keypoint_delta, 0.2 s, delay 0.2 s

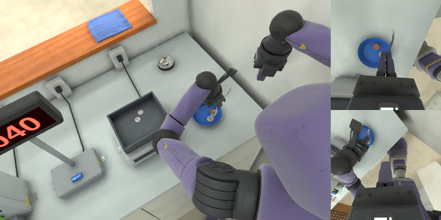R 190 530 411, -7 100 7, 97 8 -23, 0. L 87 732 458, 26 96 13, 53 -3 -85, 2. Camera 827, -13 85 52, 99 15 0

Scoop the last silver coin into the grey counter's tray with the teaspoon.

R500500500 L503515502500500500505500493
